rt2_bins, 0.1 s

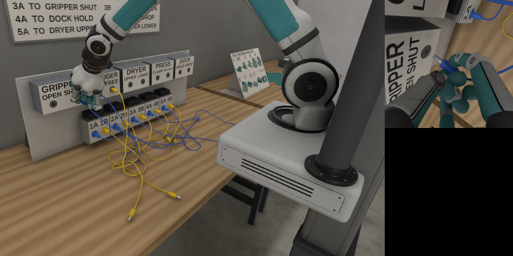R 708 197 234, 50 0 -87, -70 59 -40, 27, tips 0 28 99, 14 -6 147, 16 22 108, -8 1 142, 15 4 119. Base. Camera -81 675 593, 51 -74 -45, -80 -60 9

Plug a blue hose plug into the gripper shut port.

0 128 128 128 128 128 128 212 128 128 128 128 128 128 128 128 128 128 128 128 128 128 128 128 128 128
